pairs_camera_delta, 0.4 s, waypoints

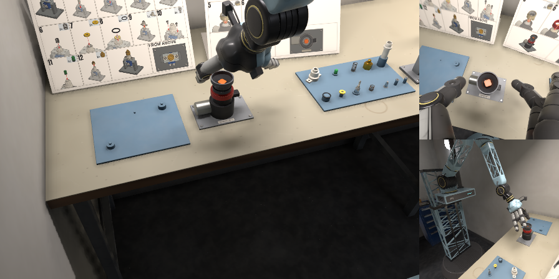R 38 -170 905, -27 14 95, 88 -36 30, 100, tips 0 -63 176, 30 124 157, 0 60 178, -30 123 159. Base. Camera 693, 0 -69 -73

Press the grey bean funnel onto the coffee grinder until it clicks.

position x=+34 y=+2 z=-89 rotation rx=-0.2 ry=+0.2 rz=-0.2 grip=+1 thumb thumb_x=+0 thumb_y=-1 thumb_z=+0 index index_x=+0 index_y=+0 index_z=+0 middle middle_x=+0 middle_y=+0 middle_z=+0 ring ring_x=+0 ring_y=+3 ring_z=-3 | base forward=+0 left=+0 turn_left=+0.0
